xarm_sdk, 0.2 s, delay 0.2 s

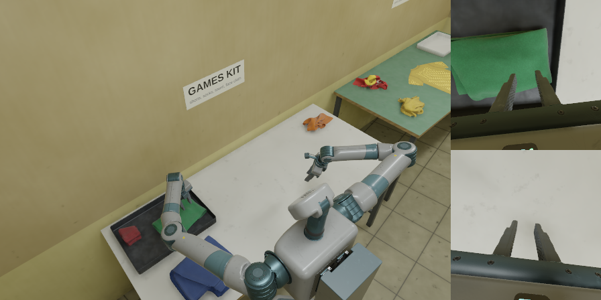R 448 -482 170, 35 1 -94, 48 -86 17, 38. L 782 139 110, 5 -14 -99, 14 -98 14, 42. Base. Camera -297 600 1625, 59 -41 -70, -62 -78 -6
right.set_servo_cartesian([447.7, -482.0, 169.8, 169.8, -17.5, 32.0])
right.set_gripper_position(250)
left.set_servo_cartesian([782.1, 138.6, 109.9, 171.8, -1.9, 8.5])
left.set_gripper_position(276)
base.move(0.0, 0.0, 0.0)

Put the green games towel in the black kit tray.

right.set_servo_cartesian([447.7, -482.0, 169.8, 169.7, -17.5, 32.0])
left.set_servo_cartesian([750.4, 195.2, 118.0, 173.8, -0.7, 9.9])
base.move(0.0, 0.1, 0.0)
